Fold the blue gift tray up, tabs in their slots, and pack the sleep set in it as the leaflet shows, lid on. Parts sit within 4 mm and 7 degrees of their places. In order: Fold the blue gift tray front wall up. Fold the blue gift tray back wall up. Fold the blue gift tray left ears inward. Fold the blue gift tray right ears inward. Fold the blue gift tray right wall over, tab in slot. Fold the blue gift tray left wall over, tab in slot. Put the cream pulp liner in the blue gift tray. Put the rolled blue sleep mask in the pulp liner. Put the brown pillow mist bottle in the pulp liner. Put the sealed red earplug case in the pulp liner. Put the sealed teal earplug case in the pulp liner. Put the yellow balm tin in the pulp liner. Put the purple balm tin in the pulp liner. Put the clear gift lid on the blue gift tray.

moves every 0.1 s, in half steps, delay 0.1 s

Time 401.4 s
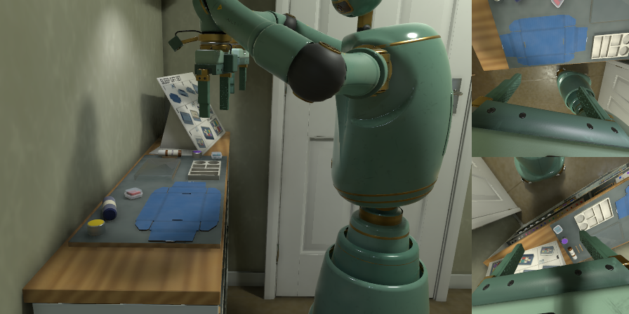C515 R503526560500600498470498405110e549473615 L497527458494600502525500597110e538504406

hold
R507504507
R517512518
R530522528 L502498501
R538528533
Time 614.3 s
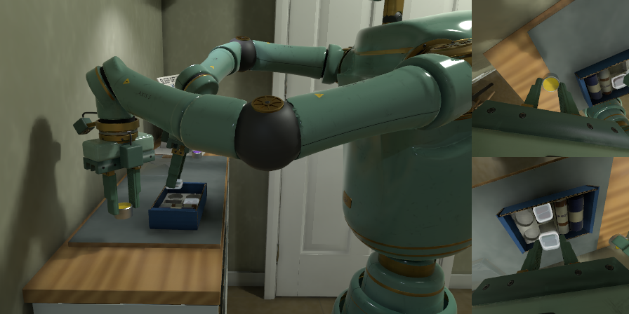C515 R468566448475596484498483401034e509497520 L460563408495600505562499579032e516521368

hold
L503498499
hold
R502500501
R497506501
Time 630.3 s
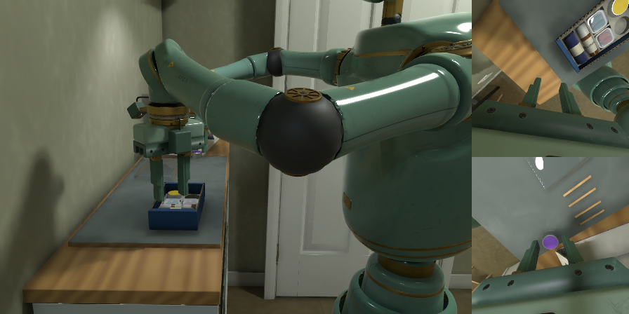C515 R476576558498600501407498536045e540504579 L482556405495600505574500567037e523517351

R503506499500500500497 L511496445
R501504498 L509498451
R501504498 L508500460
L505500477
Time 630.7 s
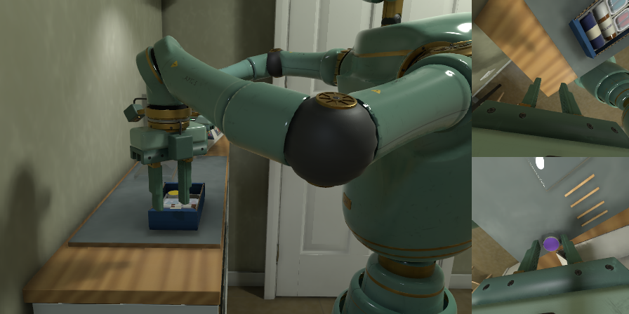C515 R476577558499600501407499536042e539504579 L484556394495600505574500567037e529518343

hold
hold
R500500500499500502497
hold
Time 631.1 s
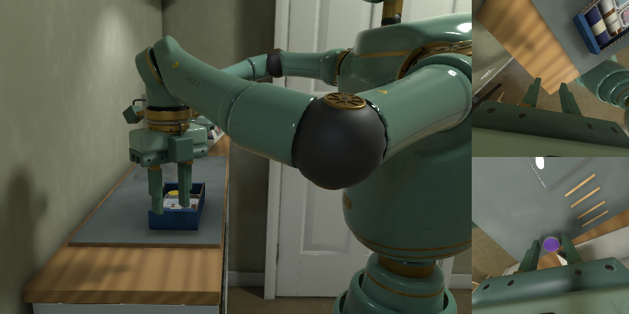C515 R476578558498600500407498536040e539504579 L484556392496600505574500567037e531518342

R502498501500500500497
R502498501
R502500501500500500497
hold
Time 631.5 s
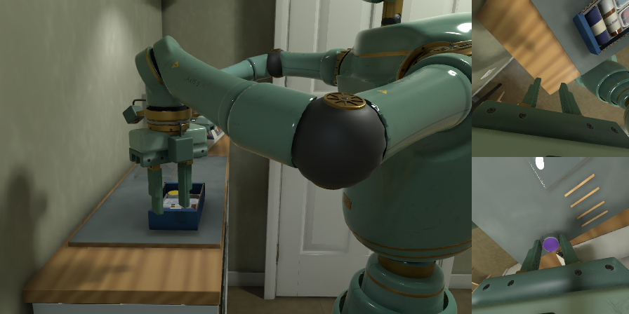C515 R476578558498600500407498536033e540505579 L484556392496600505574500567037e531518342

R501498498500500500497
hold
R500498500500500500497
hold
hold
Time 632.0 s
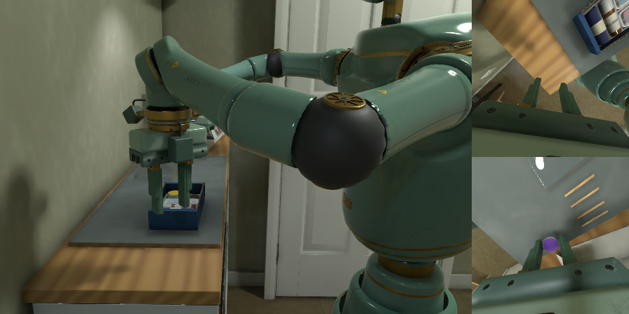C515 R476578558498600500407498536032e540505579 L484556392496600505574500567037e531518342

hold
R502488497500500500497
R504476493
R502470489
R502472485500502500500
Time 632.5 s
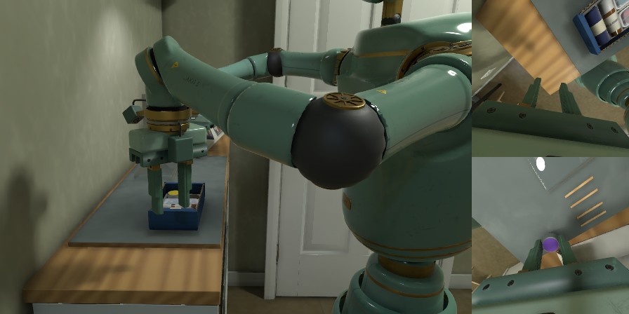C515 R476575557498600500407498536032e540504579 L484556392496600505574500567037e531518342

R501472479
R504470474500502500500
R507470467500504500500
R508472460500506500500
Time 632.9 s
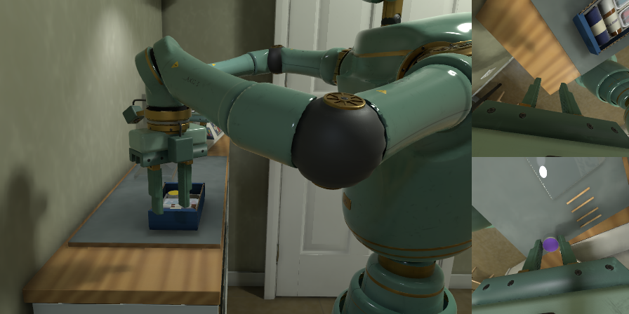C515 R477569553498600500407498538032e540501579 L484556392496600505574500567037e531518342

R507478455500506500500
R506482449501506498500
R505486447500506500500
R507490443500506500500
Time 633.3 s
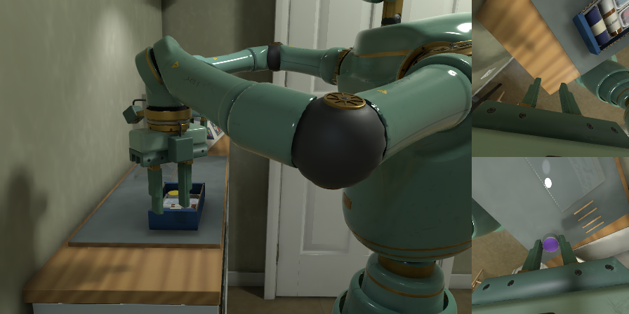C515 R478564543498600501409498542033e537499576 L484556392496600505574500567037e531518342

R508492439500506500500
R506492435500506500500
R505490432498508499500
R507490429498508499500
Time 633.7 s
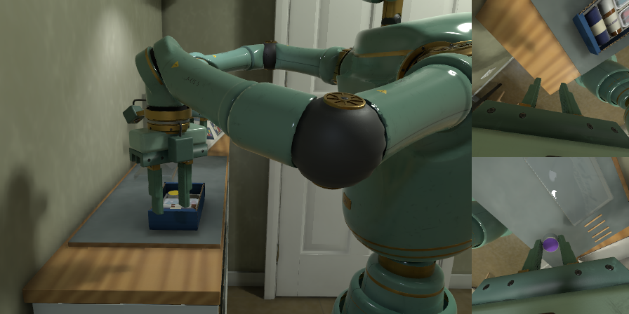C515 R479562531498600501411498546032e532498572 L484556392496600505574500567037e531518342

R508492427500506500500
R508494427500506500500
R506496426499508502500e469492459
R505496425499508502500
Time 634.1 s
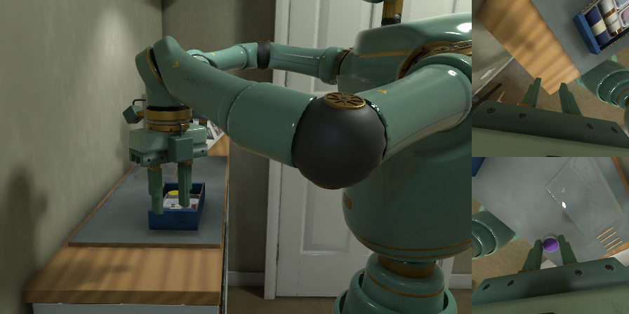C515 R481561513499600501414498551032e525497564 L484556392496600505574500567037e531518342

R505496428500508500500
R506500430498508499500
R504502434498508499500
R503502436500508500500
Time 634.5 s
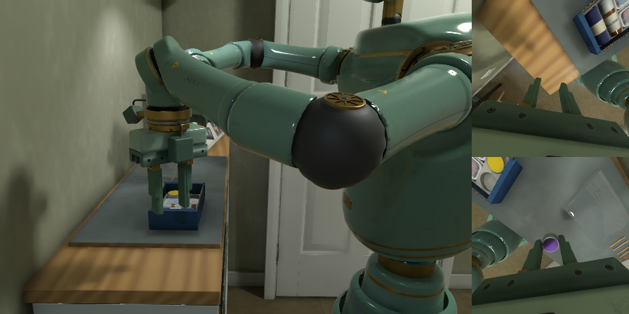C515 R482560496499600501417498556032e519497554 L484556392496600505574500567037e531517342

R504502437499508502500
R503502438499508502500
R503504438500506500500
R502504440500506500500
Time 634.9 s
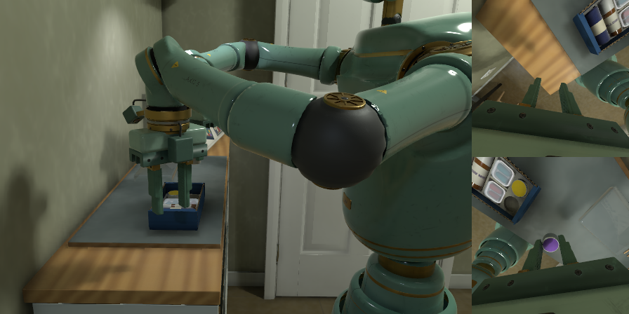C515 R482561482499600501421498562032e513498544 L484556392496600505574500567037e531517342

R504504441499506502500
R505504444499504502500
R505504447
R504502448500502500500
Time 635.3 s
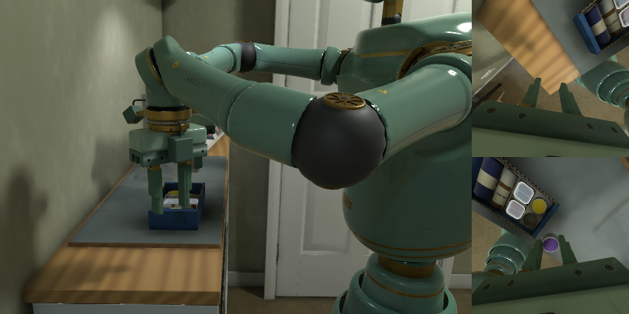C515 R483562469499600501424498565032e510499532 L484556392496600505574500567037e531517342

R502502452
R501506458499502502500
R502512471
R502516482
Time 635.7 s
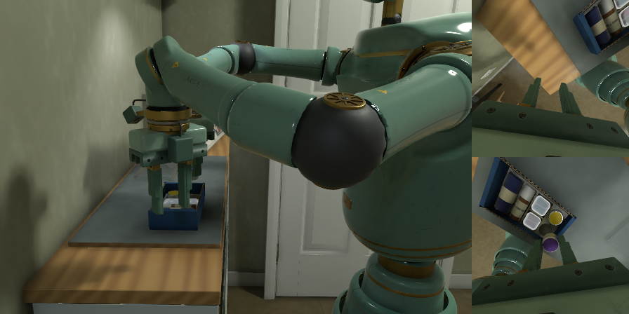C515 R483564458499600502425498566032e508500523 L484556392496600505574500567037e531517342

R501522491
R500524496
R502516497
hold
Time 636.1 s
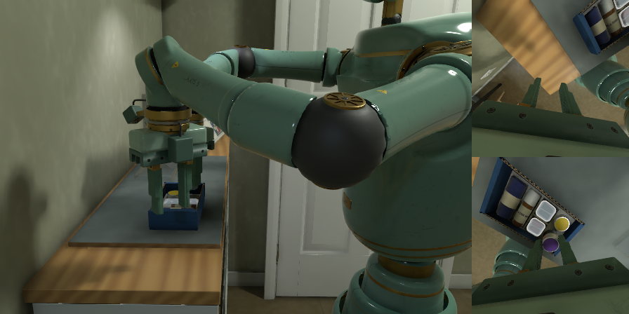C515 R483568455498600501425498566032e508503520 L484556392496600505574500567037e531517342

hold
hold
hold
R502500501
R502504501
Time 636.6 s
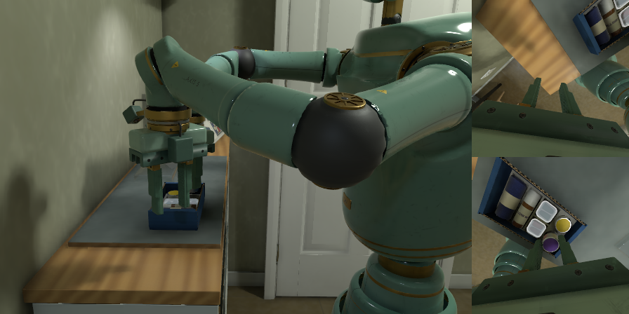C515 R483569455498600501425498566032e508504520 L484556392496600505574500567037e531517342

R500508500
R500508500
R502508501
R502510501
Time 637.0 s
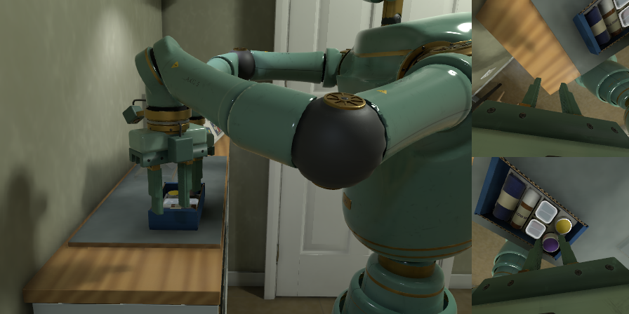C515 R483571455498600501425498566032e508505520 L484556392496600505574500567037e531517342

R501508498498502499500
R501506498
R503504499500500500500
R502500501
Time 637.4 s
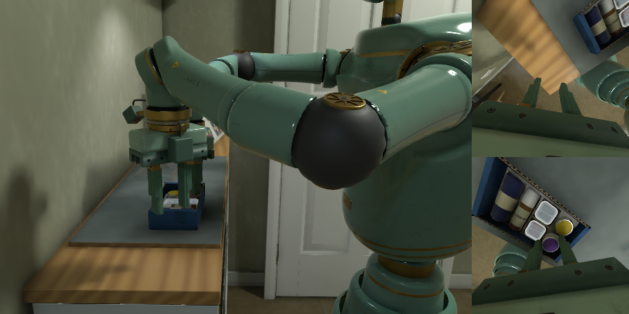C515 R484573455499600501425499567032e508506520 L484556392496600505574500567037e531517342

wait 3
R502500501
R503502502
R503504502
R502504501
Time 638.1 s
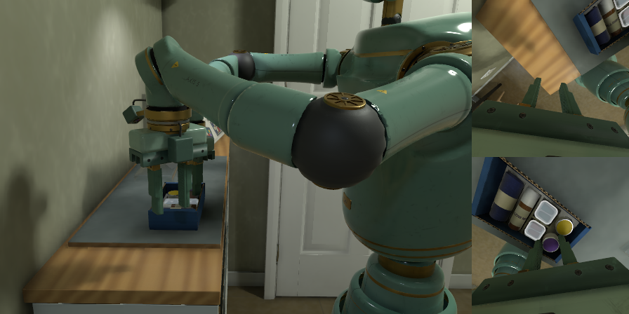C515 R484573455499600501425499566032e508506520 L484556392496600505574500567037e531517342

R502504501
hold
R500498500
hold
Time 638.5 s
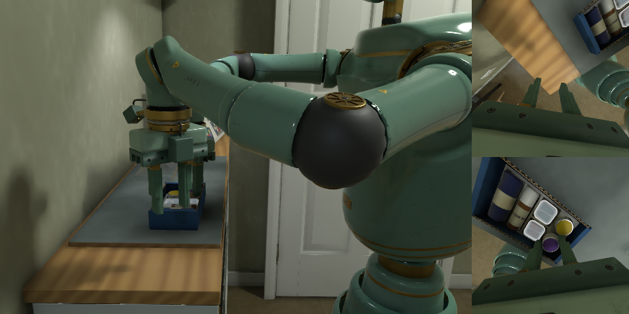C515 R484574455499600501425499567032e508507520 L484556392496600505574500567037e531517342

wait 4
R502500501
R503500502
R504500505
hold
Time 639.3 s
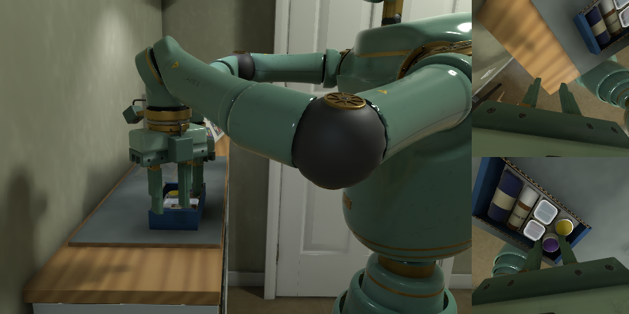C515 R484574455499600501425499566032e508507520 L484556392496600505574500567037e531517342

R502500501
R501502498
R501504498
R502498501
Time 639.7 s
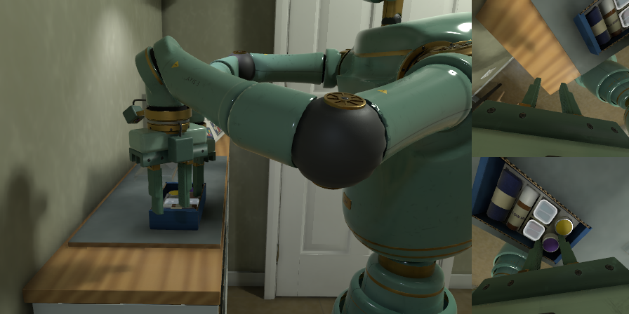C515 R484574456499600501425498567032e508507520 L484556392496600505574500567037e531517342

hold
R500500500
hold
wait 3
R501498498503498499500
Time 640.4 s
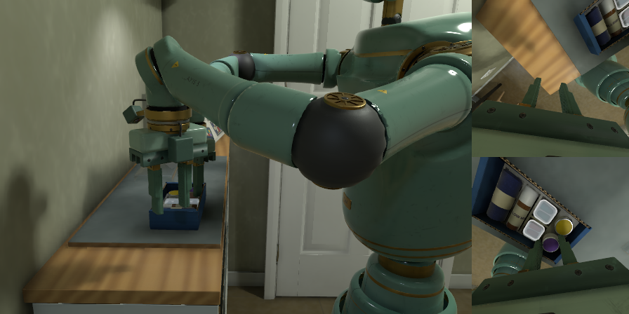C515 R484574456499600501425498567032e508507520 L484556392496600505574500567037e531517342

R501498498505498496500
R500498500507500493500
R502498501506500494500
R503500499504500498500
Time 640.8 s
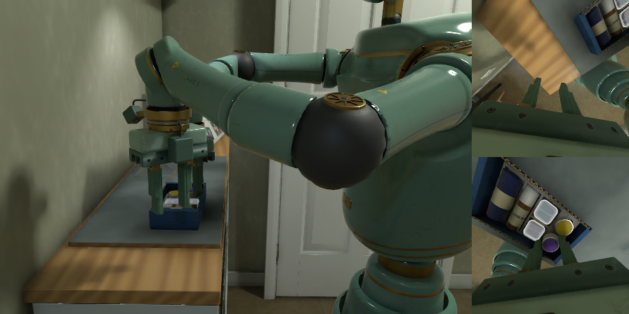C515 R484574456502600504425498566032e508506518 L484556392496600505574500567037e531517342

R503502499503500499500
hold
hold
hold
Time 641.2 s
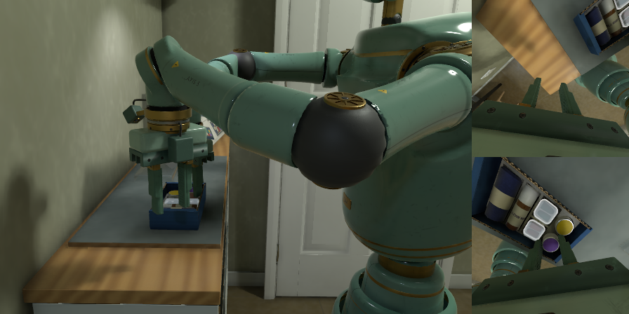C515 R484574455503600507425498566032e508506516 L484556392496600505574500567037e531517342

R500500500500500500504
hold
hold
R502500501
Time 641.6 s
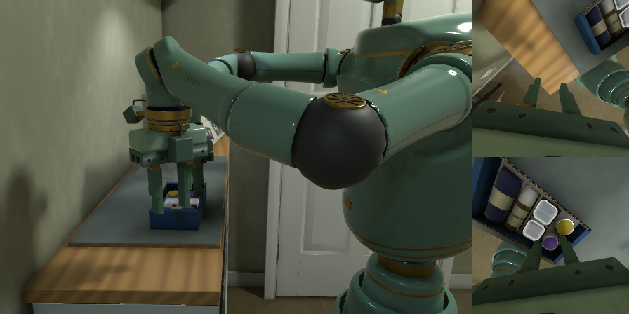C515 R484574455503600507425498566036e508506516 L484556392496600505574500567037e531518342

hold
hold
hold
hold
R500496500
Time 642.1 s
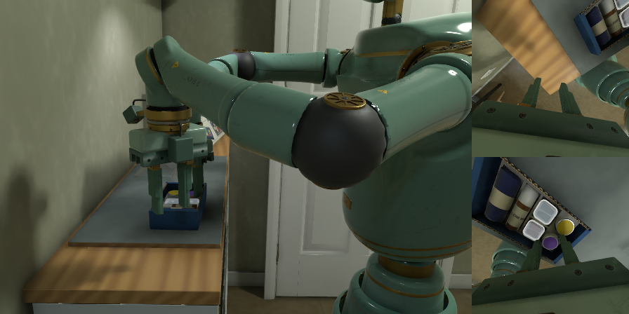C515 R484574455503600507425498566036e508506516 L484556392496600505574500567037e531517342

R499492502
R500486500
R501480498
R501476498
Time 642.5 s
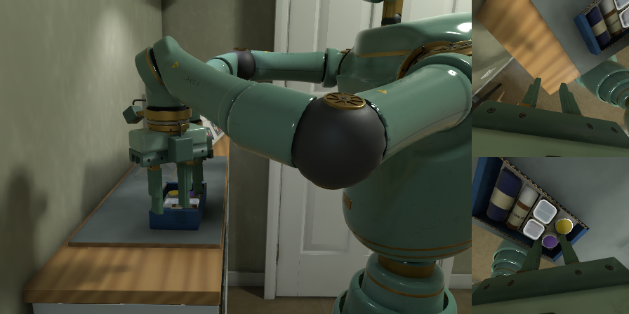C515 R484572456503600507425498566036e508505516 L484556392496600505574500567037e531517342

R498476499
R498476499
R498478499
R500484500
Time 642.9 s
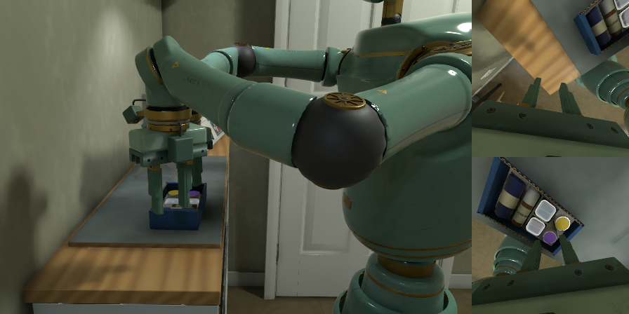C515 R483567455503600507425498566036e508502516 L484556392496600505574500567037e531517342

hold
hold
hold
R497488505498496499504
R494478510497492501509
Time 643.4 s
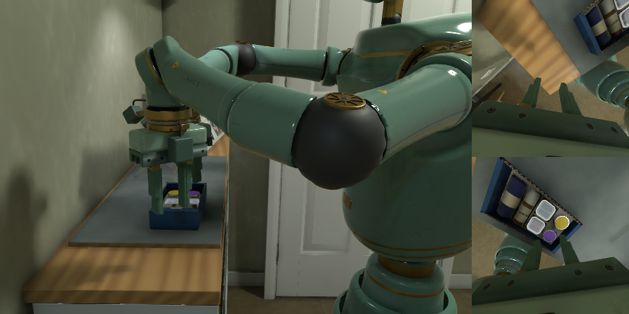C515 R483565455503600507425498566036e508500516 L484556392496600505574500567037e531517342

R491476518499490502500
R490480524499488502508
R485488531497486501500
R481492538497484501510
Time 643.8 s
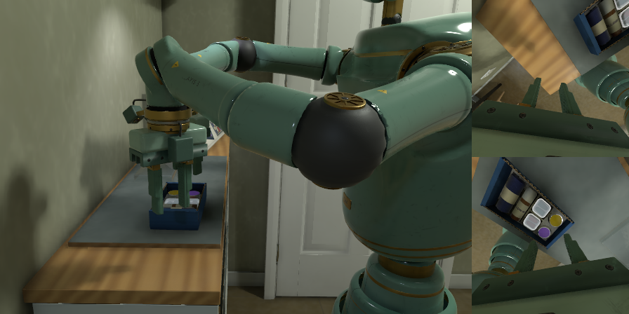C515 R481561459502600505420498560053e508497520 L484556392496600505574500567037e531517342

R478496546496482502500
R476500549496480502511
R474500557496478502500
R471498565496478502509
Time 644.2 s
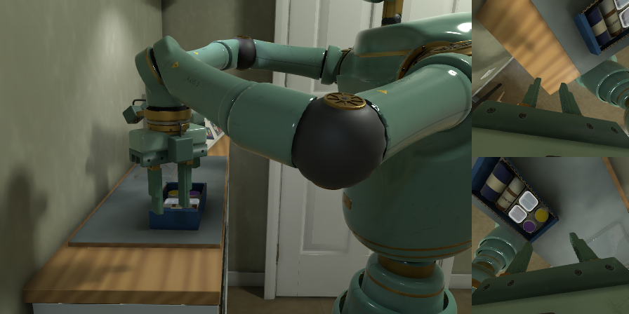C515 R476560469500600503413499548074e509497528 L484556392496600505574500567037e531518342

R470500566499478502500
R468500565499478502509
R468500565499478502500
R469504568500480500509
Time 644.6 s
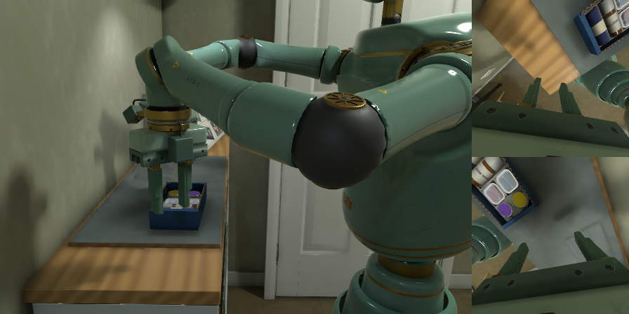C515 R470561482499600501406498534092e511496537 L484556392496600505574500567037e531518342

R469506568500480500500
R470508566500478500506
R471510565502480501500
R473510561502482501503
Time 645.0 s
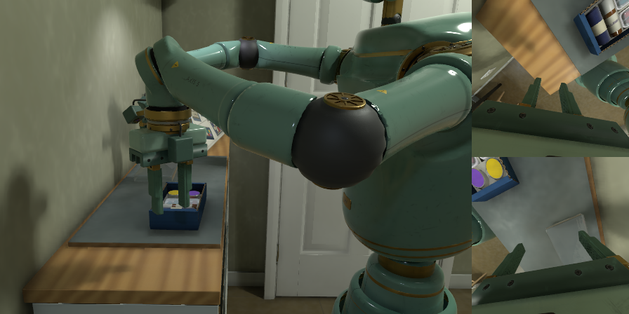C515 R461562499499600500401499516107e513497543 L484556392496600505574500567037e531517342

R476512553500484500500
R478516546500488500500
R483520539500490500500
R485520531502492501500
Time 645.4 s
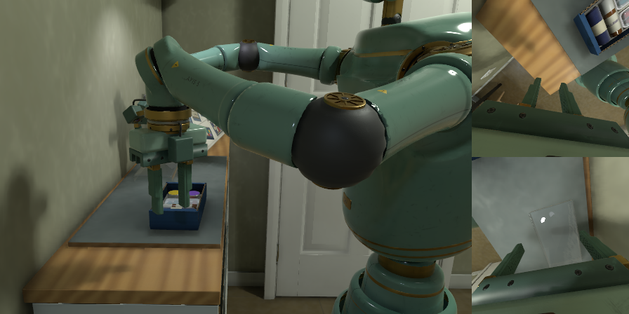C515 R455565512499600500400499504110e514499546 L484556392496600505574500567037e531517342

R487524525502496501500
R491526518500498500500
R496516510
R500504504
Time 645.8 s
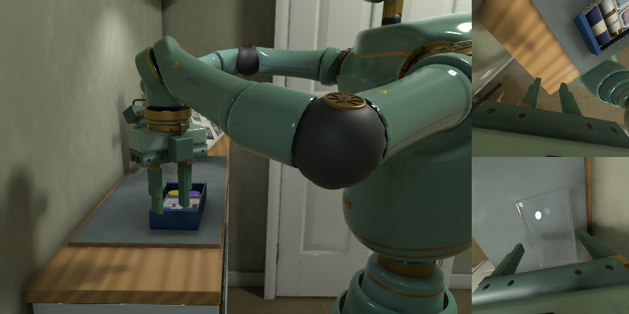C515 R452571518499600500400499500110e514502546 L484556392496600505574500567037e531517342

hold
hold
hold
R500502500
R500508500
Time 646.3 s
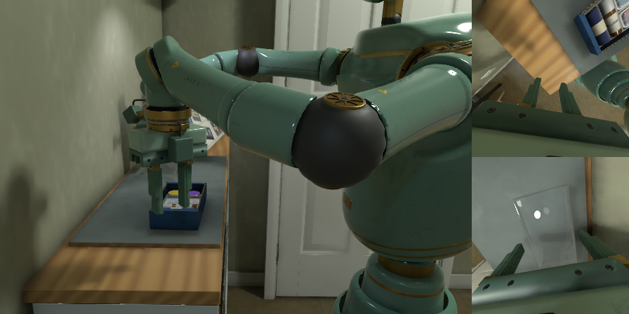C515 R452571518499600500400499500110e514503546 L484556392496600505574500567037e531517342

R502510501
R502510501501500503500
R502510501
R500508500
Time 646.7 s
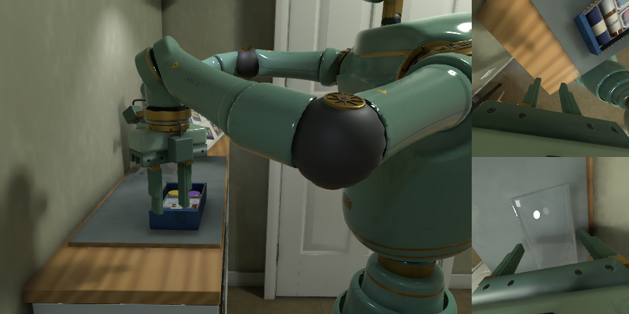C515 R452574518498600500400498500110e514504546 L484556392496600505574500567037e531517342

R500510500
R501510498
R503510499
R502508501
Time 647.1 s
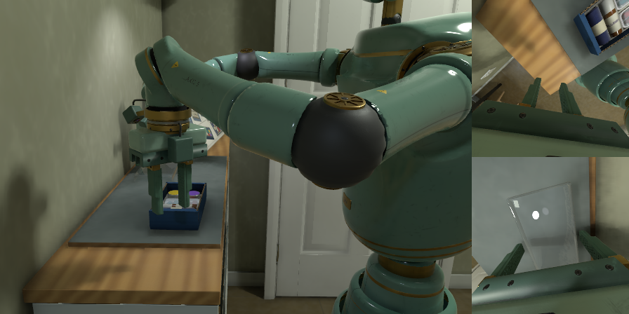C515 R452576518498600500400498500110e514505546 L484556392496600505574500567037e531517342

R500510500
R501510498
R501510498
R500510500
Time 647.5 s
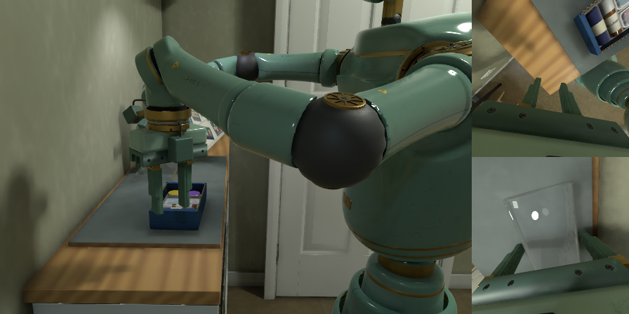C515 R452579518498600500400498500110e514507546 L484556392496600505574500567037e531517342

R501510498
hold
R502500501
hold
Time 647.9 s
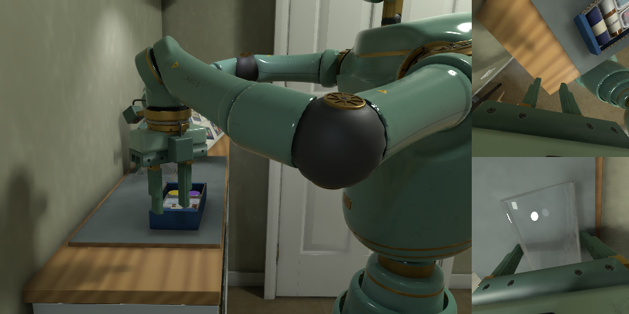C515 R452581518498600500400498500110e514508545 L484556392496600505574500567037e531517342

hold
R501496503500500500496
R500494504
R499494502500500500494
R500498500
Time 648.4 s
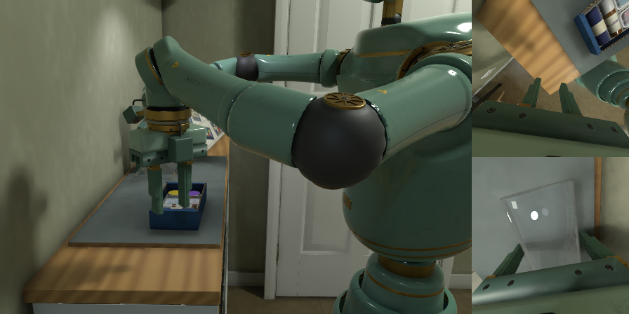C515 R452580518498600500400498500106e514508546 L484556392496600505574500567037e531517342

R500498500500500500494
hold
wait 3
R503490499
R504480498
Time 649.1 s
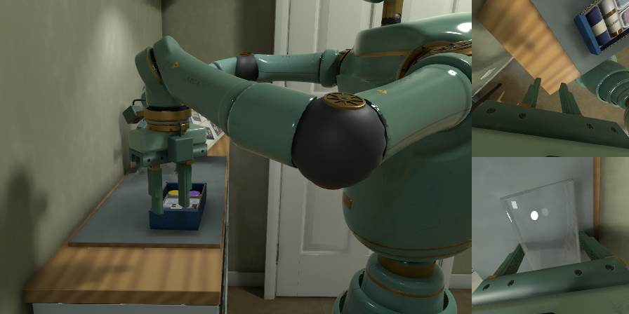C515 R451580519498600500400498500102e514508545 L484556392496600505574500567037e531517342

R505472496
R507468493
R512464484
R517464477
